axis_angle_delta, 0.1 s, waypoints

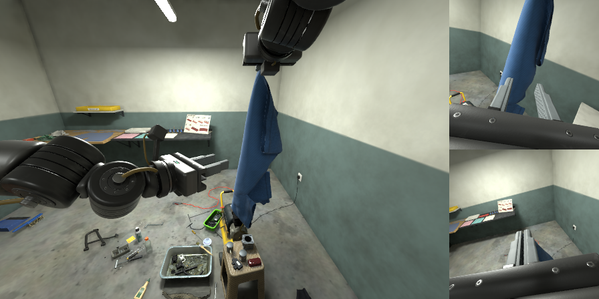R 619 -96 1495, 99 -1 -17, -1 -100 0, 3. L 505 18 1269, 68 -73 -7, -73 -68 0, 40. Base. Head 0 20. Camera 146 0 1434, 94 0 -35, 0 -100 0

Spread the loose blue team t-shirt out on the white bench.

right position: -0.4 0.0 0.2; rotation: -0.02 -0.60 -0.80 0.5; gripper: 0.3
left position: -0.3 0.0 0.1; rotation: -0.08 -0.98 0.19 0.1
base: 1.2 0.0 0.0
head: 0.0 0.4
